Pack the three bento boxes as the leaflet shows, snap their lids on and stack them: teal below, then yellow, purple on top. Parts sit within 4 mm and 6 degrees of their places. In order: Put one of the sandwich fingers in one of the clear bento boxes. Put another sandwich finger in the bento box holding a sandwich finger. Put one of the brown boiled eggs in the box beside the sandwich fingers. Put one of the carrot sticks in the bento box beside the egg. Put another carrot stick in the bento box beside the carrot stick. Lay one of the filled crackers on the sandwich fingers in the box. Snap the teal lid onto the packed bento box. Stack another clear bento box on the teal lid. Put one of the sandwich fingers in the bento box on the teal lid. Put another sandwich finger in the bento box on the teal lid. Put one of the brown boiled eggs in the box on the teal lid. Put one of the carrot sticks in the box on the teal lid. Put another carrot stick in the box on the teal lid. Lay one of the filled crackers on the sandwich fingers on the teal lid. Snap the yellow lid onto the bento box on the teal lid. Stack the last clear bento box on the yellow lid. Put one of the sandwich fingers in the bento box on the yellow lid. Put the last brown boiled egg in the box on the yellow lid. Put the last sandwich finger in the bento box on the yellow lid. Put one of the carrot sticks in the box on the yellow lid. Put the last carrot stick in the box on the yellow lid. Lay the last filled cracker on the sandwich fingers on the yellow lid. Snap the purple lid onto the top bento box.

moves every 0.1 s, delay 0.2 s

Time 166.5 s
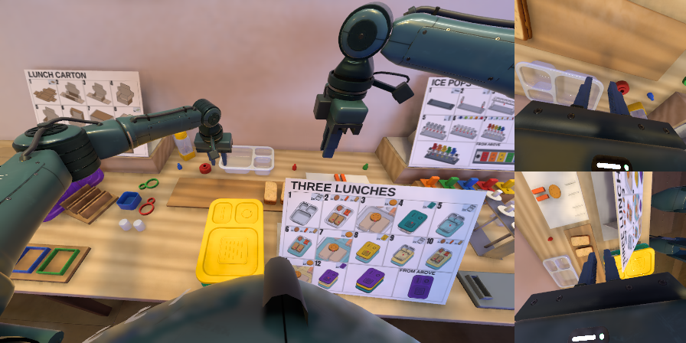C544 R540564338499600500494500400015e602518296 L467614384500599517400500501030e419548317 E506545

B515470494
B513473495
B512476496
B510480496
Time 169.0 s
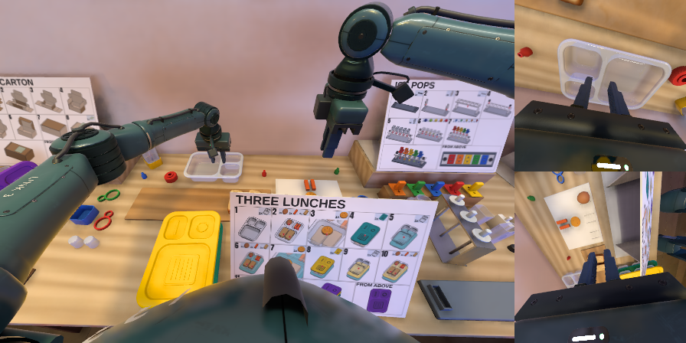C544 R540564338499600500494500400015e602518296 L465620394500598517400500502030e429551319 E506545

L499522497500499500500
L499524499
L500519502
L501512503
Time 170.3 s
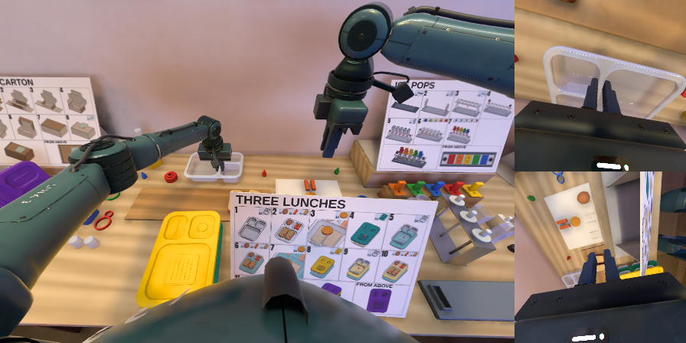C544 R540564338499600500494500400015e602518296 L464630394500598517400500501011e432557319 E506545

L500455492499495500500e480475502
L499449481497489500500
L498455463494479500500
L498468448492470499500
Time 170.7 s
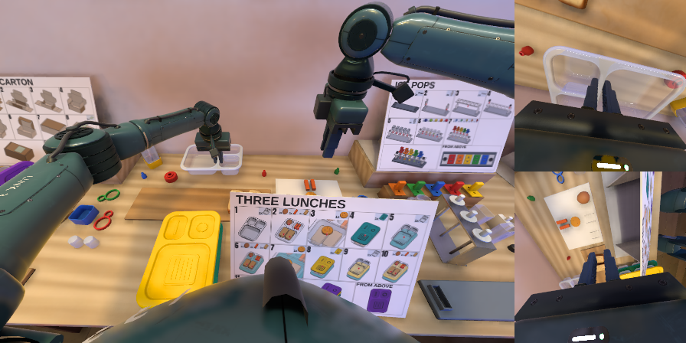C544 R540564338499600500494500400015e602518296 L465612390499599516400500493011e424547319 E506545

L498479440491465500500
L498486436491463502500e474492489
L498489435491462504500
L498488434491461505500
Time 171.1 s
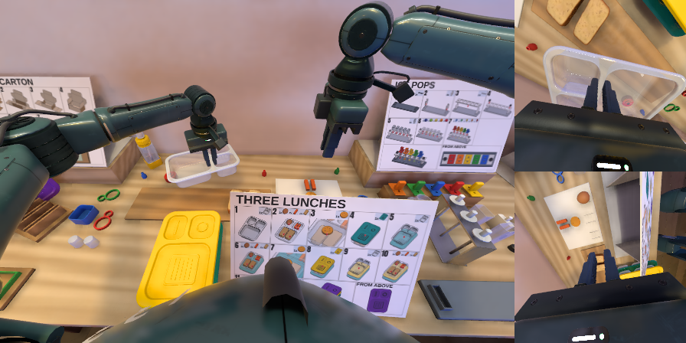C544 R540564338499600500494500400015e602518296 L464602365494600503416496446011e410543314 E506545

L498488435492462506500
L498489435493462508500
L498490434494462510500e487497492
L498494438494464510500e491496494
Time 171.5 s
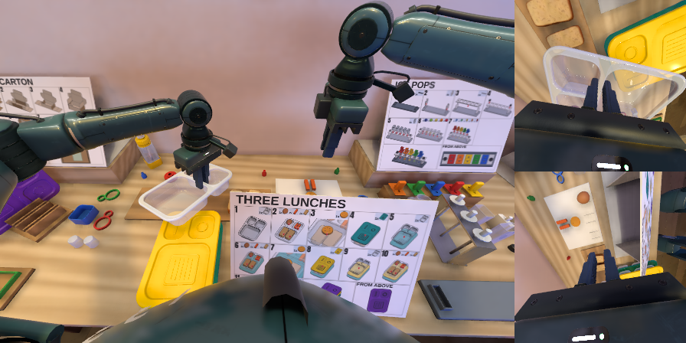C544 R540564338499600500494500400015e602518296 L463596337487598488459484410011e402542310 E506545

L499503455496474508500e495503496
L500511472497484505500e499508498
L500510486498492502500e500505499
L500505494499497501500
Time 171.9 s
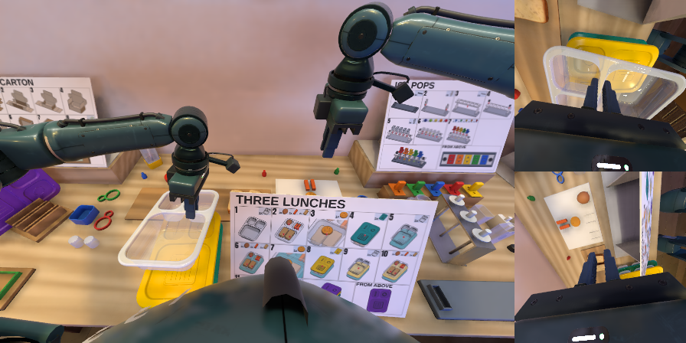C544 R540564338499600500494500400015e602518297 L462597317483596477500476403011e399543308 E506545

hold
hold
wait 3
L500501497
L500502495
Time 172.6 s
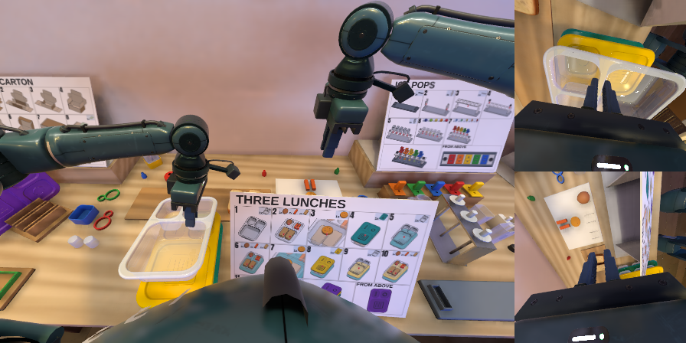C544 R540564338499600500494500400015e602518296 L462598315483595476503476403011e399543308 E506545

L499504496500500501500
L499505499
L500505500
L500505500
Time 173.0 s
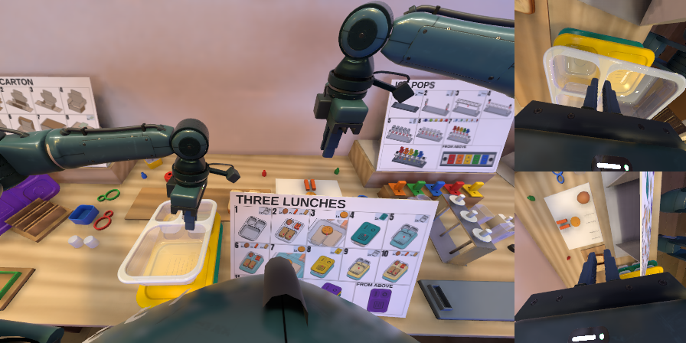C544 R540564338499600500494500400015e602518297 L462600314482595476503476403011e399544307 E506545

L500504501502500500500
L500504501505500500500
L500506499508500500500
L500507497511500500500
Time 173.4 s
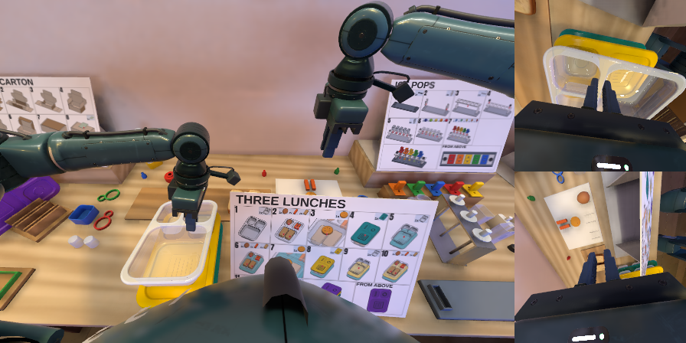C544 R540564338499600500494500400015e602518297 L462602314482596479503480402011e399544307 E506545

L500508497511500500500
L500507497509500500500
L500505498507500500500
L500504499504500500500
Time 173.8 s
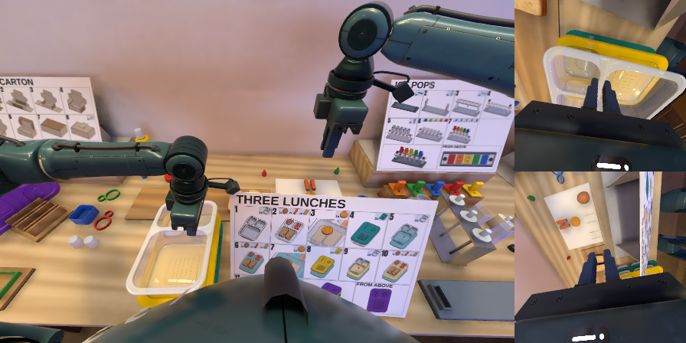C544 R540564338499600500494500400015e602518297 L462605313482598495503496400011e397545306 E506545

L500502500502500500500
L500501500
L500501500
hold
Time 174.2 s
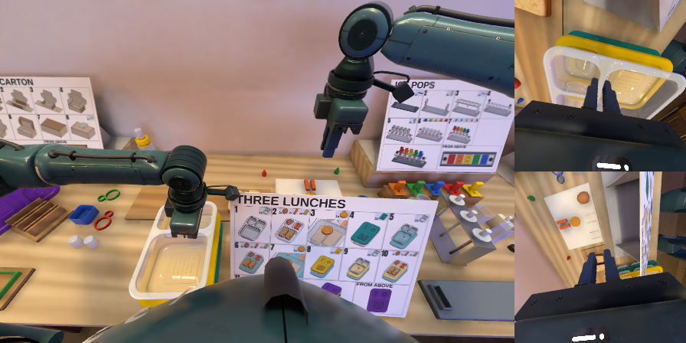C544 R540564338499600500494500400015e602518297 L462605312482598500503500400011e397546306 E506545

hold
L500501500500500500515
L500501500500500500509
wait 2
L500491500
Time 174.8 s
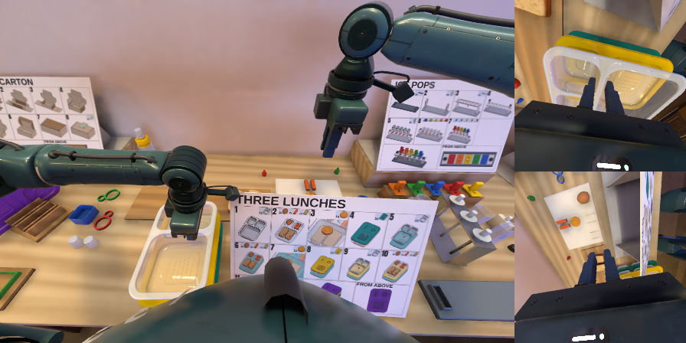C544 R540564338499600500494500400015e602518296 L462606312482598500503500400020e397546306 E506545

L500476500
L501467512501493500500
L502468532503482498500
L505482548504473496538
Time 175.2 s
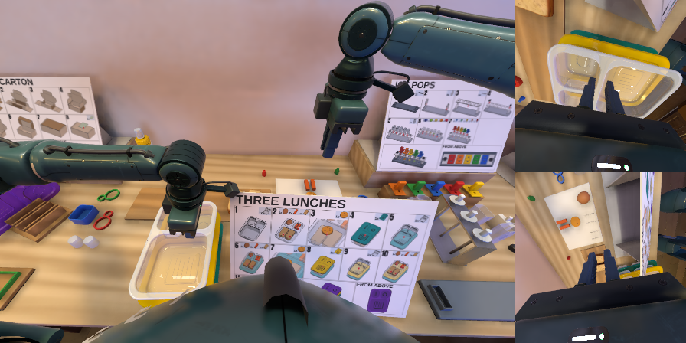C544 R540564338499600500494500400015e602518297 L462599313482598500504501400020e397542306 E506545

L508504557505466496500e512499509
L516520558505461495500
L528524554505458495500
L541525546504458495500
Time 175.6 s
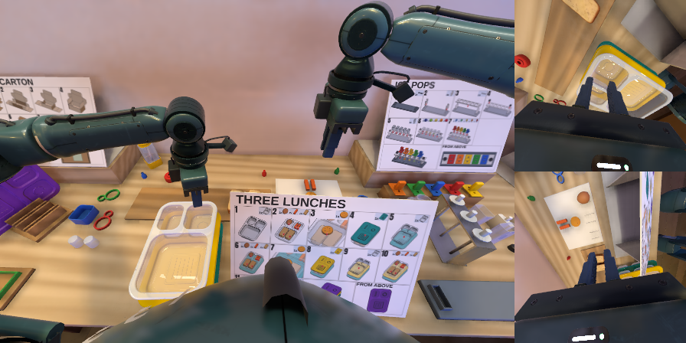C544 R540564338499600500494500400015e602518297 L465595334488599499547505412037e403541310 E506545

L553525537504459495500
L556528528503463495500
L552534519502468495500e547520510
L540538511502476497500e538518505
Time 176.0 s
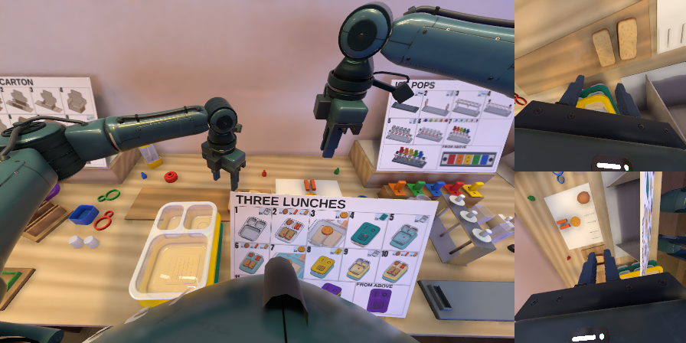C544 R540564338499600500494500400015e602518296 L484605353496600499590503456058e423549318 E506545

L521535505501488499500
L508526502501496499500
L502514500
hold
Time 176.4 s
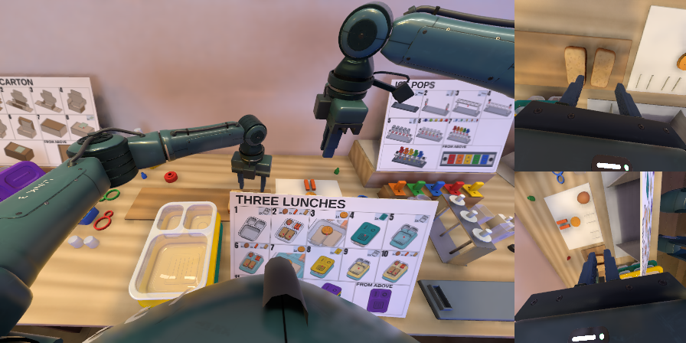C544 R540564338499600500494500400015e602518296 L498620357499600499599500484058e435556319 E506545

hold
hold
L501511503
L503522505500501500500
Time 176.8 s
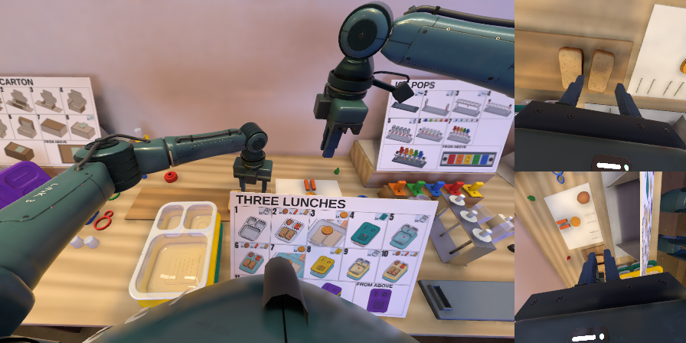C544 R540564338499600500494500400015e602518297 L498622357500600500599500484058e435557319 E506545

L503524503
L501520501
L500513500
L500507500500500500485
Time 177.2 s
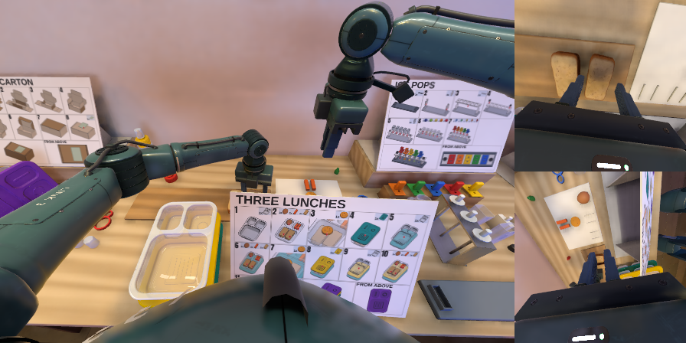C544 R540564338499600500494500400015e602518296 L499630359500600500599500484058e438561318 E506545

hold
hold
hold
L500498500
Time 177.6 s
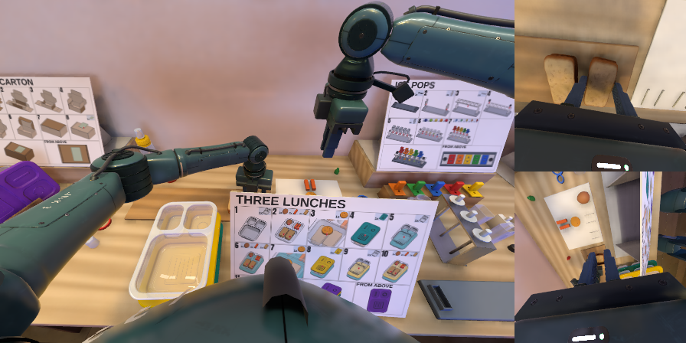C544 R540564338499600500494500400015e602518296 L499633359500600499599500484046e439562318 E506545

L500487500501500500495
L499474499501502499500
L492460495500508500500e482479504
L485452491499514500500e475474503
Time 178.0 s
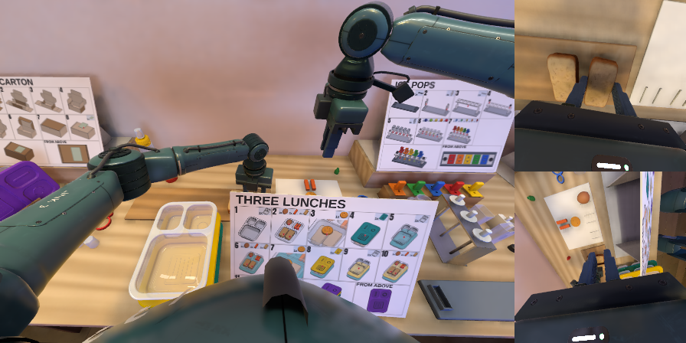C544 R540564338499600500494500400015e602518296 L499627359501600501598500482046e436560319 E506545

L480448488499519500500e471472501
L476448485499522501500
L476448485499524501500
L478451487499523500500
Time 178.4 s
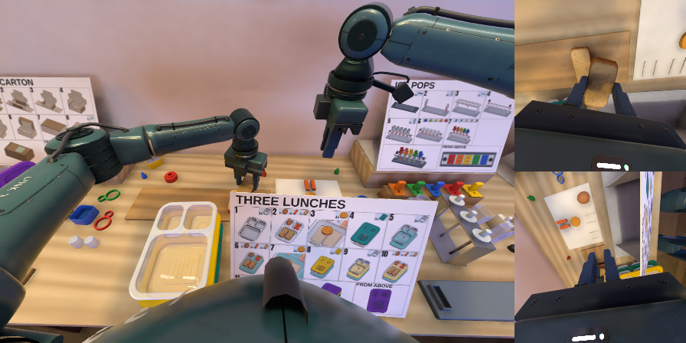C544 R540564338499600500494500400015e602518296 L491605354500600501590500457046e424548319 E506545

L482461490499518500500
L486475493499513501500
L492487496500507501500
L497495499500503500500
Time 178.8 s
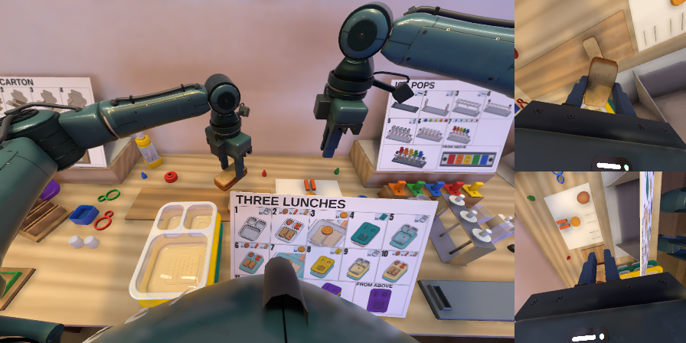C544 R540564338499600500494500400015e602518297 L483589349500600500575500434046e415541317 E506545

hold
hold
hold
B499500503
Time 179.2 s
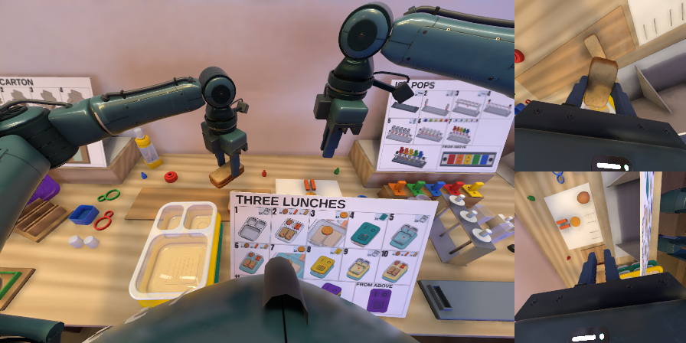C544 R540564338499600500494500400015e602518296 L482587349500600500573500432046e415540317 E506545

B498498511
B496494522
B493491533
B491489544
B489487554
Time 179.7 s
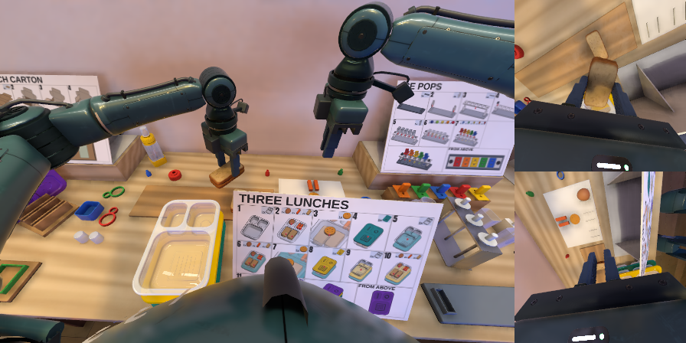C544 R540564338499600500494500400015e601518297 L482588349500600500573500432046e414540315 E506545

B488485562
B486483567
B485481573
B485480576
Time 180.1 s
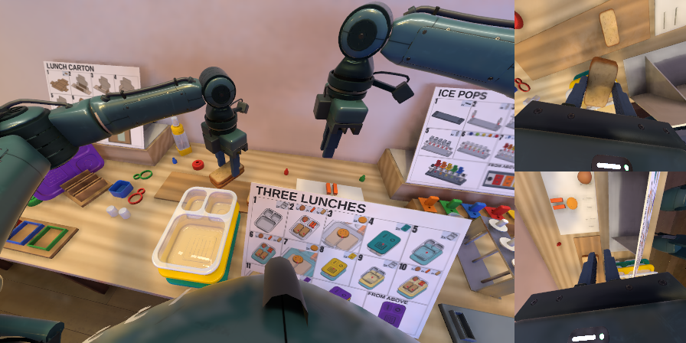C544 R540564338499600500494500400015e601518298 L482588349500600500573500432046e413540313 E506545

B486480577
B486481575
B486482573
B486483569
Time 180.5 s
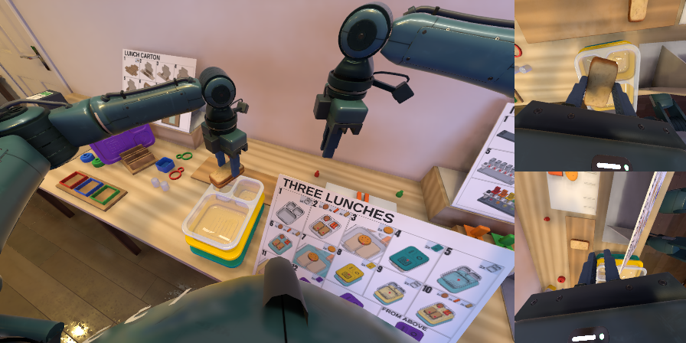C544 R540564338499600500494500400015e601518299 L482587349500600500573500432046e413540313 E506545

B487484564
B489486556
B491488547
B493491538
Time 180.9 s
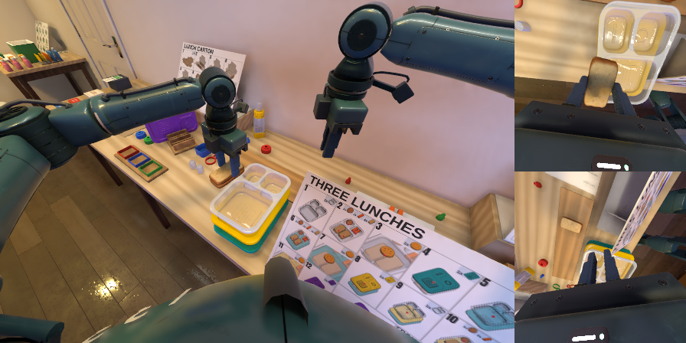C544 R540564338500600500494500400015e601518298 L482587349500600500573500432046e414540314 E506545

B495494526
B497496515
hold
hold
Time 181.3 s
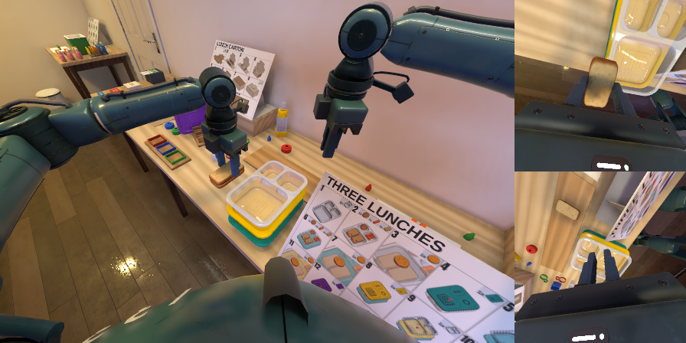C544 R540564338500600500494500400015e602518297 L482588349500600500573500432046e415540316 E506545

hold
hold
L500499500
hold
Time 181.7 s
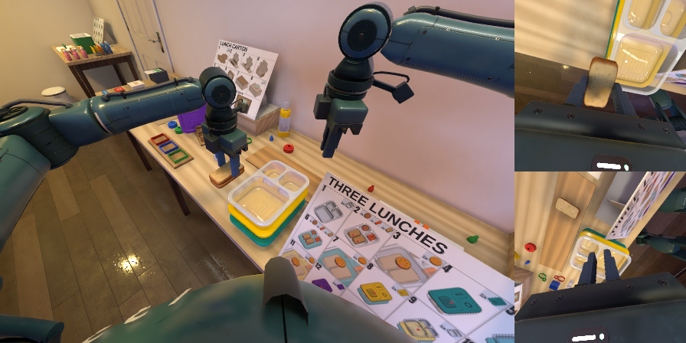C544 R540564338499600500494500400015e602518296 L482588349500600500573500432046e415540317 E506545

hold
R500485500500500500540 L499491498500499500500
R500469500500500500540 L499482496
R505455496500502500540e498476493 L498484495500499500500
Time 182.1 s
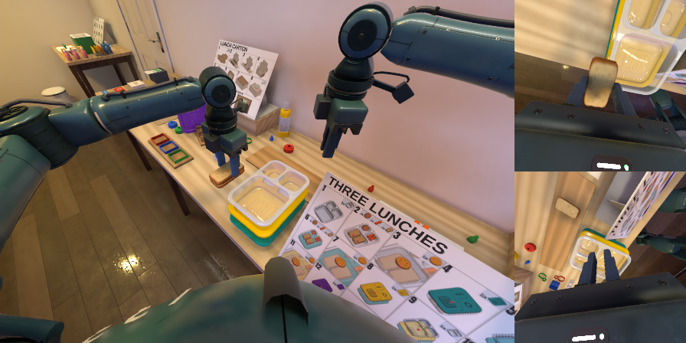C544 R540564338499600500494500400015e601517296 L482587349500600500574500432046e414539316 E506545

R514454490500504500538e504464482 L498492496500498500500
R529480484500508500500e521475472 L499496498
R542513479500511500500e536500469 L499498499
R546533478499512500500
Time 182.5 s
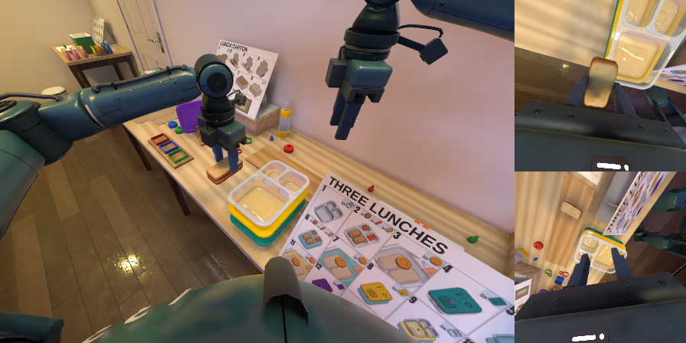C544 R544546335499600501490500401049e605505289 L481581347500600500575500434046e414537316 E506545

R544539478499512500500
R542542478500512500500
R541541479500512500500
R542542479500512500500
